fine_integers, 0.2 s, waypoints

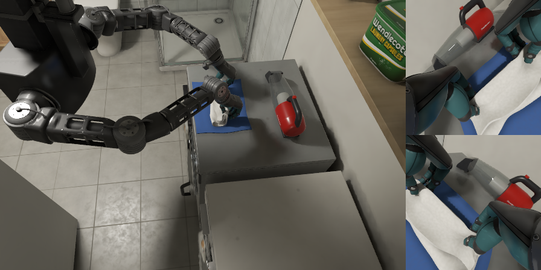R 652 106 890, -13 -4 -99, 88 47 -13, 0, tips 21 31 123, 21 48 125, 4 43 124, -13 47 122. L 611 254 890, -11 -4 -99, -99 -6 12, 4, tips 11 -27 123, 21 -44 124, 4 -46 125, -12 -47 122. Base. Camera 674 -650 1873, -9 53 -84, 98 19 1
65157,10587,88967,-15708,-26117,1492,0,2119,3063,12322,2140,4780,12483,444,4292,12371,-1280,4720,12174,61063,25382,88967,22085,-20798,-860,394,1065,-2655,12333,2069,-4449,12360,434,-4648,12478,-1237,-4680,12161,0,0,0

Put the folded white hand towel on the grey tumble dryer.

65355,10657,88744,-15679,-26054,1575,0,2108,7111,10210,1702,2141,10928,518,3340,11753,-1278,4771,12171,61329,25379,88772,21977,-20691,-880,0,2029,-7072,10247,1738,-2222,11056,503,-3355,11794,-1116,-4066,11800,15,16,-3
